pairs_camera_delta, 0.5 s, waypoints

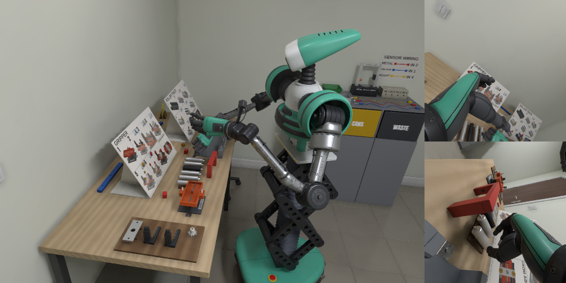R -89 67 1566, -65 71 27, -9 28 -96, 17, tips 15 24 124, 15 69 125, 6 44 74, -10 40 66, -21 39 60. L -22 -105 1183, -25 -36 90, 97 -7 24, 96, tips 15 12 123, 21 -106 124, 4 -106 125, -13 -107 122, -28 -104 102. Base. Camera 1686, 3 -88 -47

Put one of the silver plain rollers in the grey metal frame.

R: position x=-2 y=+30 z=+7 thumb thumb_x=+0 thumb_y=+0 thumb_z=+0 index index_x=+0 index_y=+0 index_z=+0 middle middle_x=+0 middle_y=+0 middle_z=+0 ring ring_x=+0 ring_y=+0 ring_z=+0 little little_x=+0 little_y=+0 little_z=-1 | L: position x=+0 y=+0 z=+0 rotation rx=+0.0 ry=-0.1 rz=+0.0
